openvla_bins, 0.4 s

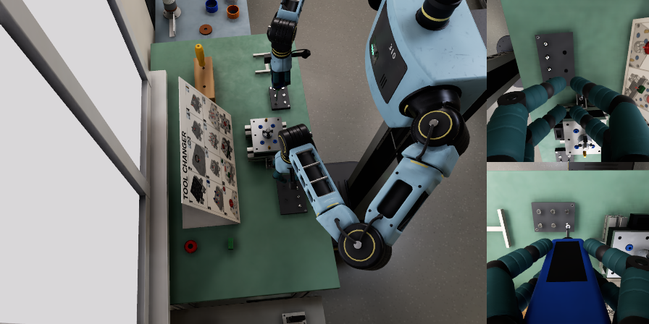R 121 -285 1313, 3 40 91, 10 91 -40, 31, tips 20 -23 129, 19 24 130, -19 26 130, -19 -25 130. L 132 37 1157, 2 42 91, -100 2 2, 3, tips 19 10 131, 19 -10 131, -19 -9 131, -19 10 131. Base. Camera 2106, -2 -41 -91

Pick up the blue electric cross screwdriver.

128 127 127 128 128 128 36 128 128 128 128 128 128 128 128 128 128 128 128 128 128 128 128 128 128 8 128 128 128 128 128 128 128 128 128 128 128 128 128 128 128
